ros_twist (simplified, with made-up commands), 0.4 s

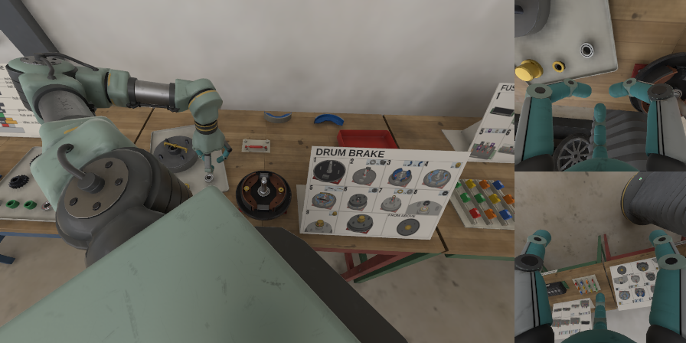R 362 -405 458, 0 0 -100, 0 100 0, 142, tips 0 -82 147, 71 41 147, -71 41 147. L 243 464 142, -9 0 -100, 97 -21 -9, 28, tips 0 22 133, 19 -11 133, -19 -11 133. Base. Head 48 54. Camera 72 55 678, 39 44 -81, 74 -67 0

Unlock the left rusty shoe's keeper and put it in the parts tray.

right_twist: {linear: {x: 0.000, y: 0.000, z: 0.000}, angular: {x: 0.00, y: 0.00, z: 0.00}}
right_gripper: {position: 0.142}
right_thumb: {thumb_x: 0.000, thumb_y: 0.000, thumb_z: 0.000}
right_index: {index_x: 0.000, index_y: 0.000, index_z: 0.000}
right_middle: {middle_x: 0.000, middle_y: 0.000, middle_z: 0.000}
left_twist: {linear: {x: 0.009, y: -0.057, z: 0.000}, angular: {x: 0.03, y: -0.11, z: 0.59}}
left_gripper: {position: 0.028}
left_thumb: {thumb_x: 0.000, thumb_y: 0.000, thumb_z: 0.000}
left_index: {index_x: 0.000, index_y: 0.000, index_z: 0.000}
left_middle: {middle_x: 0.000, middle_y: 0.000, middle_z: 0.000}
cmd_vel: {linear: {x: 0.000, y: 0.000}, angular: {z: 0.000}}
head: {pan: 0.00, tilt: 0.00}
